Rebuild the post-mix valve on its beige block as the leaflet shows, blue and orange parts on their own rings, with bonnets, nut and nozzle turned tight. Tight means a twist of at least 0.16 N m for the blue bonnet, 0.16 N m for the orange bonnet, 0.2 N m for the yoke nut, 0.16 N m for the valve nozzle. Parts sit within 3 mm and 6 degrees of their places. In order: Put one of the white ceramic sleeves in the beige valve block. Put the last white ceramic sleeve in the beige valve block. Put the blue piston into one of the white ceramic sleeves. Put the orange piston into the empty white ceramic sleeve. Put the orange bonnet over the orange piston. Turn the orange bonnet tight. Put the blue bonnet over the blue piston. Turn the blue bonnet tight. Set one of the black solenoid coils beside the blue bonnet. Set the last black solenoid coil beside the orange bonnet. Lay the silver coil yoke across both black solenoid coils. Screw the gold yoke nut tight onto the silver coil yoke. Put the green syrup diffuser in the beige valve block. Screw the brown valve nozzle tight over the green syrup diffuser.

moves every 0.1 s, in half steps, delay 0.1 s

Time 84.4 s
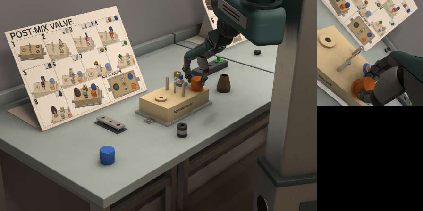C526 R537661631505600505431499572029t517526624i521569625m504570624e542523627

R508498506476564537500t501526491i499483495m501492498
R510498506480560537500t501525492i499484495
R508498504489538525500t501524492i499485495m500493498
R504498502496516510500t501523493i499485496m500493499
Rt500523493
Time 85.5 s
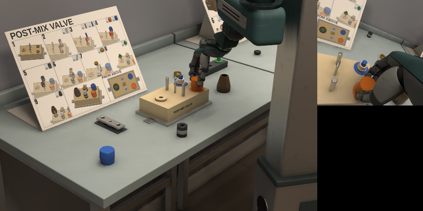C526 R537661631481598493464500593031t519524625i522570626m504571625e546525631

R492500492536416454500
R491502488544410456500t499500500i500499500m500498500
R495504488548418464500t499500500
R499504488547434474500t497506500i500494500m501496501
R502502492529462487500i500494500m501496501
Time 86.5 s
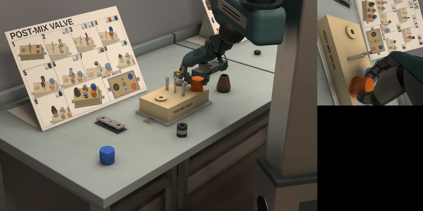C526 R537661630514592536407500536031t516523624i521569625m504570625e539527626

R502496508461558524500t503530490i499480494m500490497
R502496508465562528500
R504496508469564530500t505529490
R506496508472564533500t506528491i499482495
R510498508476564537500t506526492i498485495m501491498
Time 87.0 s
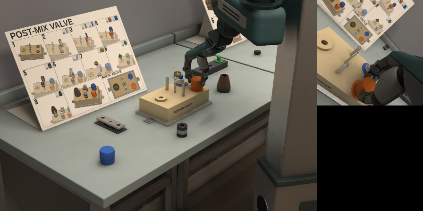C526 R537661631502600502435499576029t513525624i522567625m504570625e543523628

R512498505480560537500t506524493i498487496m501491498
R510498504487538525500t507522494i498488496m500492498
R508498502496516510500t507520495
Rt508519495i498489497
Rm500492498
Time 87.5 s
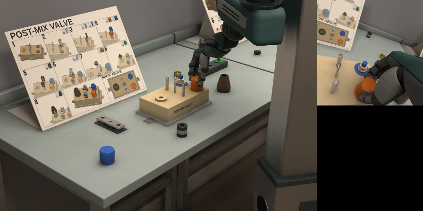C526 R537660631477597492469500595029t513525624i522567625m504571625e545526631

R506498502500500498500t506514497i499492498m500494499
R504498502502492492500t501505499i500497499m500498499
R504498500505482486500t499499500i500501500m500501500
R502498500507476484500t499497500i500503500m500503500
R502498500507476486500t499495500i500504500m500505500
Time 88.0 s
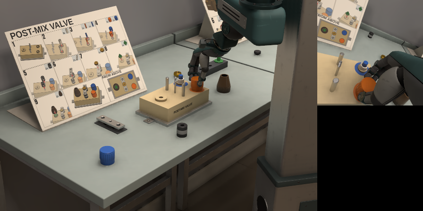C526 R537660631482598493463500593032t514523624i523569626m504572625e545525630

R500500500506484490500t500494500i499506499m500506500
Rt501496500m500501500
Rt501499500i499502500
Rt501501500
R500500500502496498500t501502500i499500500m501500500
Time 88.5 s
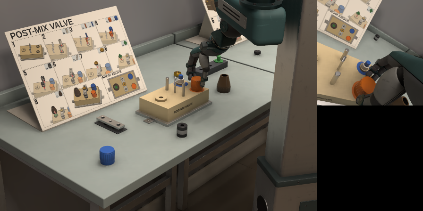C526 R537660631490599495453500588043t514518624i522576625m504576625e545524630

R498500496511472485500t501506500i499498500m500499500
R494500494523444471500t500501500i500499500m501500500
R494500492534428462500t500504500i500497500m500498500
R496500492540424464500t500499500i500499500m500499500
R500502490545430470500t500505499i500497499
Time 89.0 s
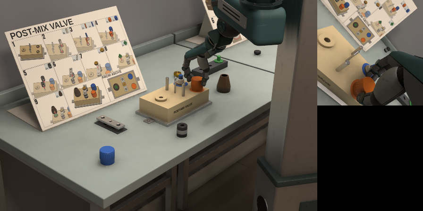C526 R537660631509599513422499563037t515522625i521573625m504574625e543523627

R500504490541442478500t501510498i500494499m500497499
R500504492525466487500t501519495i500488497m500494498
R500502498508488496500t502527491i499482495m500491497
R498500500498502500500t502527491m500492498
R498498502492510504500t501527491i499482495m500492498
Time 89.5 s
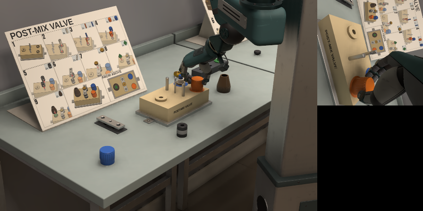C526 R537661630514591539406500533030t516526624i521570625m504572624e539528626

R498498506479528511500i500482495
R498496510467548518500
R501496512461560524500
R503496512463564528500t506528490
R504496510468566532500
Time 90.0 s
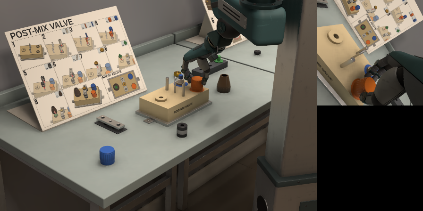C526 R537661630509599512422499563029t510525624i522568625m504571624e541523627

R507496512472566533500t511528491i498485496
R511498511476566537500
R512500509480562537500
R514500509487542527500t510526491i498488496m500489497
Rt507523492i497490496
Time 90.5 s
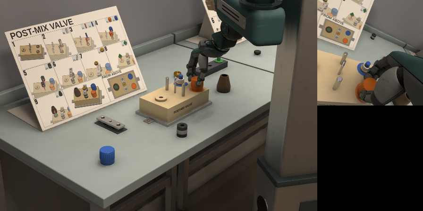C526 R536660630479598493465500594026t515528624i523565625m504573625e544525630

Rt500520493i498491496m500491498
R512498505498504500500t499519494i498491497
Rm500493498
Ri498490497
R510498504500502500500t498515496i499493498m500495499
R510498504502494494500t499505499i499498500m500498500
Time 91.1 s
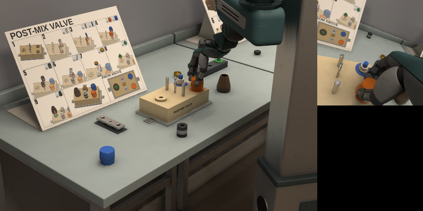C526 R536660631477597493468499595025t519529624i522566624m504572625e545526630

R508498504503484486500t500499500i500501500m500501500
R506498504505478484500t499497500i500503500m500503500
R504498502505478486500t498496500i500504500m500505500
R502500500504486490500t495493500i499505500
R500500500t493493500i498505500m500499500
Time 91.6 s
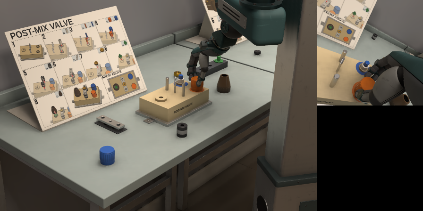C526 R537660631487599494456500590034t521524624i523570625m504575625e545524630

Rt495495500
Rt498499500i499501500m500498500
R500498500
R500484500
R500468498t500494500i500506500m500507500
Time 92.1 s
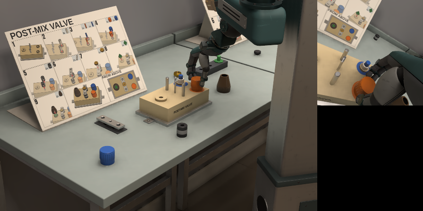C526 R537660631490599494453500589041t515518624i521575625m504575625e545522629

R493450488500496500500
R485442477502490500500
R468454456502478498500
R453474432502468496500
R444492421502464498500
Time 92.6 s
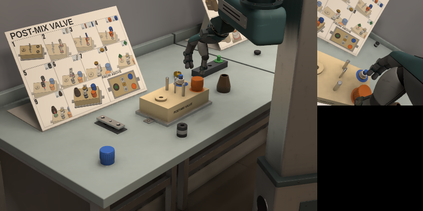C526 R534649627490599495447499585053t515513624i521581625m504582625e544511623

R440498421502464498500
R442502419502464498500
R442502417502464498500
R438504417502464500500
R430506421502464500500
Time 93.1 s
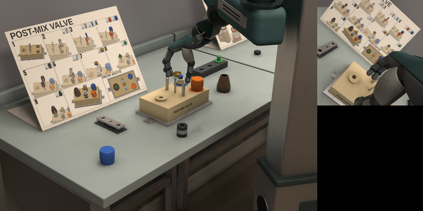C526 R520648607495600494422500563054t515513624i521581625m504582625e529510606

R422508424502464498500
R420508424502466498500
R432508415502466500500
R447508404502464500500
R455510398502464500500
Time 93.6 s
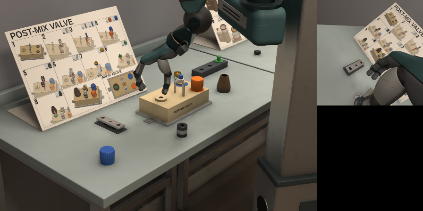C526 R502650588498600496407500536054t515513624i521581625m504582625e520510587

R453514400502466500500
R449518402502468500500
R443518405502468500500
R439518407502470500500
R439520409502474500500
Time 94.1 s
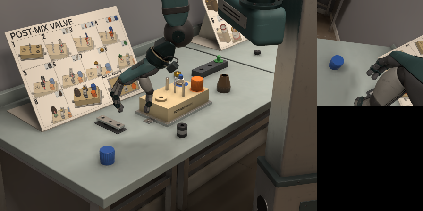C526 R488654564500600498400500506054t515513624i521581625m504582625e515513567

R446520419502478500500
R455520432502482502500
R470524451500488502500
R483524471
R493516486
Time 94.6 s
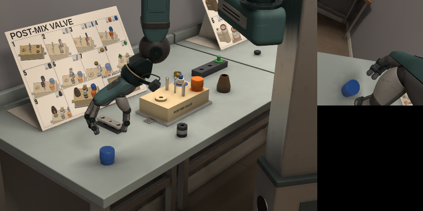C526 R475660546500600501401500488054t515513624i521581625m504582625e514519554

R498506494
R502502498500500500500
hold
R500502500t500502500
R500518500t500506500i500497500m500499500
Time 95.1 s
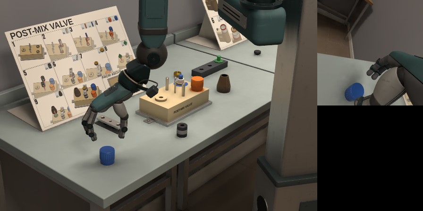C526 R475662544500600500401500487054t515513624i521581625m504582625e513522553

R500534500i500495500m500496500
R500544500i500495500m500495500
R500544500t500504500i500495500m500495500
R502536500i500495500m500495500
R502524500t500504500i500496500m500496500
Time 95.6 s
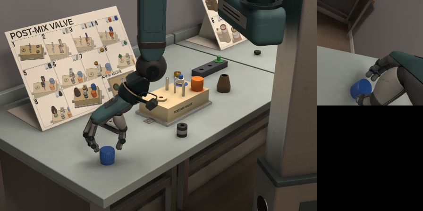C526 R474671544500600500401500487041t515519624i521574625m504576625e511530552

R500512500t500504500i500496500m500496500
R500506500t500504500i500496500m500496500
Rt500504500i500496500m500496500
Rt500499500i500501500m500499500
Rt500505499i500498500
Rt500510498i500494499m500498499
R500498500t501514497i500491498m500497499
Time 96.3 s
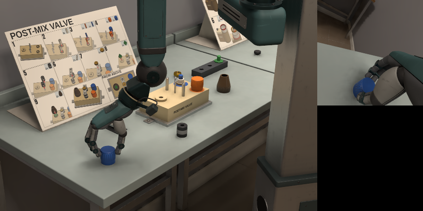C526 R474674544500600500401500487032t515523624i521570625m504571625e511533552

R500484500m500496499
R502466506t501513497i499491498m500495499
R513454523500504500500
R524452545500510500500
R536456572500516500500
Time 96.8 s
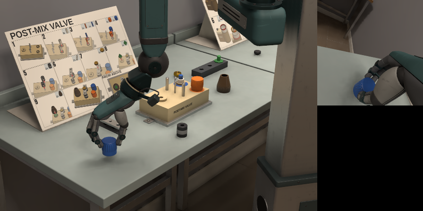C526 R476667547500600500401500489031t515524624i521569625m504571625e512528554

R544462590500522500500
R551466600500524500500
R551468602500526500500
R551468604500528500500
R549468606500530500500
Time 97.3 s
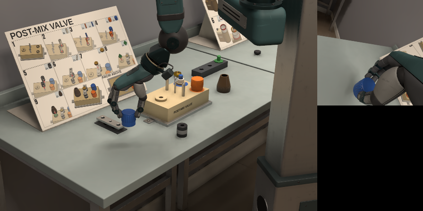C526 R488657569499600500400499509031t515524624i521569625m504571625e514517569

R551470606500530498500
R551470606502530498500
R553470606502532500500
R553470608502532500500
R551470608500534500500
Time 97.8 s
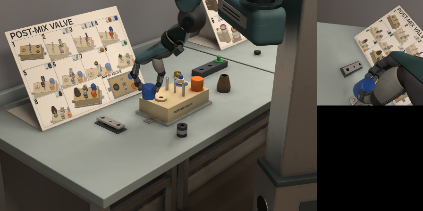C526 R501649595499600500407499536031t515524624i521569625m504571625e521510589

R551470608500534498500
R553474608500534498500
R555478609502532500500
R555488609502532500500
R555500607502532500500
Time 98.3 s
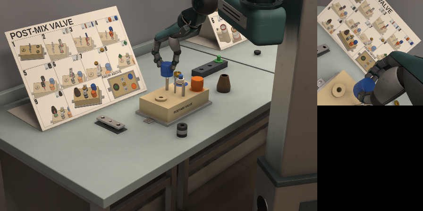C526 R514643621499600500421500562031t515524624i521569625m504571625e535502607

R549516596500528498500
R542526582500522498500
R529532559502516500500
R520530535502510500500
R511520517
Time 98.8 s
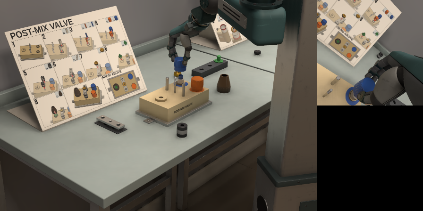C526 R524648640499600500436500576031t515524624i521569625m504571625e545506621

hold
hold
hold
R500506500
R500514500
R500518500
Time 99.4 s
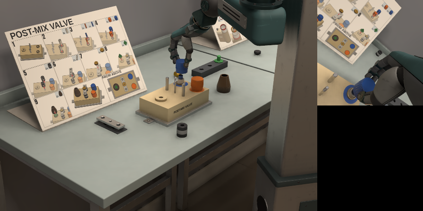C526 R525650642500600500436500577031t515524624i521569625m504571625e545509623

R500516502
R500518502
R500524500
R500526500
R500524500
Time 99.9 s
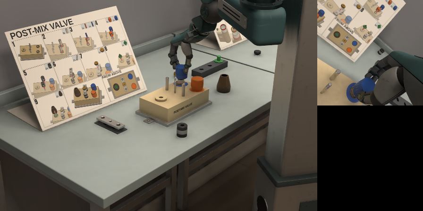C526 R525655642500600500436500577031t515524624i521569625m504571625e544514625

R500516500
R500510498
R500504500
hold
hold
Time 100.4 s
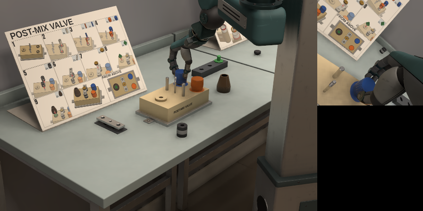C526 R524659642500600500436500577030t516524624i521569625m504571625e543518626

R504502502491524512500t499514497i500490497m500495498
R508502504481550529500m500494498
R512504503476570547500t500515496
R514506503477578559500t500511497i499493498m500496499
R516506499483572565500t500504500i499498500m500499500
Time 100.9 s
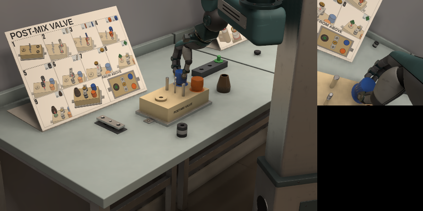C526 R525659642480598493461499592030t515524624i522568625m504570624e544521628

R516506497491556559500t500499500i500501500m500501500
R506500498499514514500t500497500i500503500m500503500
R496494500504470466500
R488492501513436439500t500498500
R488494499521422435500m500499500
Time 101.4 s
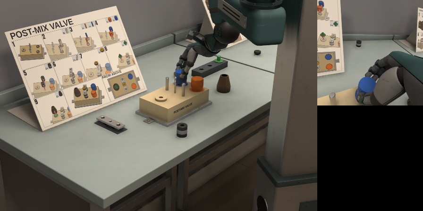C526 R525659642462592494482499598037t515521624i522572625m504574625e544523629

R490496498525420443500m500499500
R492498496524430453500t500502500i500498500m500497501
R498500492504454466500t500505500i499497500m500500501
R504500496485484475500t500502500i500499500m500498500
R524500507483504485500t500504499i500496499
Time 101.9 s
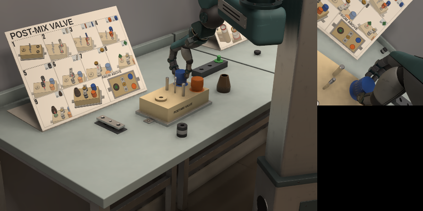C526 R525659642505600500433503574035t515523624i521572625m504572626e543517625

R539502520492512492500t500499500i500497500
R524502537496512498500
R494502542i499492499
R475500515500498500500i499496499
R471500477500490500500i499500500
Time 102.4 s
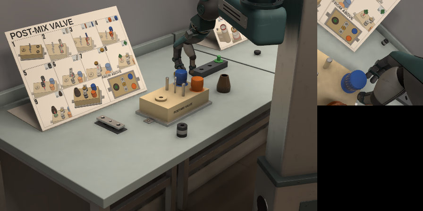C526 R529659648511599491437514577032t515523624i521570625m504571625e547515628

R462500462502486500500i500501500
R456498460502484500500t506503500
R471498447500486500500t507507500
R497500436500490500500t505509499i500501500
R512502467500498502500t501503499
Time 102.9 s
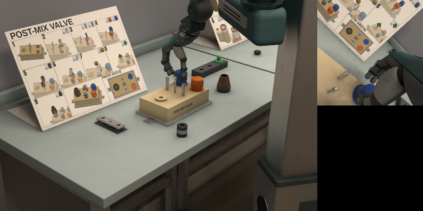C526 R520659639513599493429514569035t515521625i521570625m504571625e541514622

R517500515500506502500t499500500
R520502537500512500500
R530504539498512500500
R544502532498514500500
R552502532500516500500m499494499
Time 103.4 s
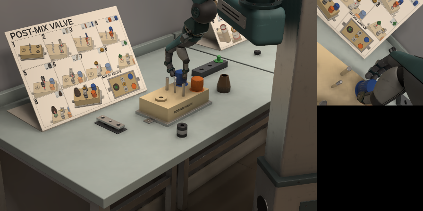C526 R524659640512599493431513572035t516523624i521571625m504575626e542515624

R528502541500512500500i500496500m500494499
R496502546i500492499m500498500
R477500517500496498500m500501500
R471498479500490500500i500499500
R462498462500486500500t501500500
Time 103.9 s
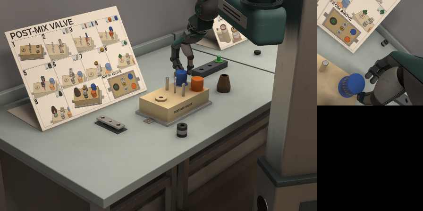C526 R527659648511599491436514576032t514523624i521570625m504569625e547515627

R456498460500486500500t505503500
R471498447500486500500t507507499
R497500436500488502500t505509499
R512500467500498500500t501503500
R517500515500506500500t499500500
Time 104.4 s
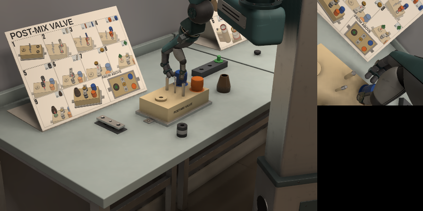C526 R521659636513599493428514568032t516523624i521570625m504571625e539515621

R520502539500512500500
R530504539500514500500t499499500
R544502532500514500500
R550500532500516500500m500494499
R528500541m500494499
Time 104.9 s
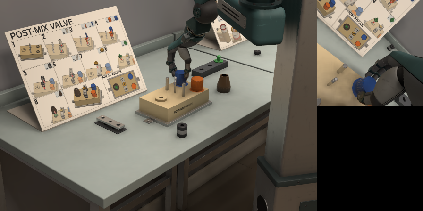C526 R526659642511599492433513573036t515523624i522575626m504574626e544515625

R498502546498506498500i499492499m500498500
R477500517500498500500i499495499m500501500
R471500477500490500500i500499500
R462498462500486500500i500501500
R456498460500484500500t506502500
